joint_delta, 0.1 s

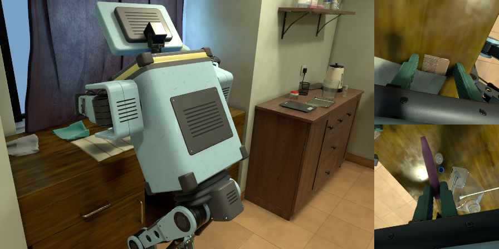R joints 131 57 -81 100 99 -106 -25, 503 -325 1023, 0 0 -100, 94 -34 0, 13. L joints 108 -10 -99 89 78 -83 10, 362 -139 772, 0 0 -100, -100 0 0, 57. Torso joints 365. Base. Camera -729 747 1399, 63 -69 -36, -73 -69 4

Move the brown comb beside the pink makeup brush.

R500500500500500500500496 L500501500501500501500494 B500500500
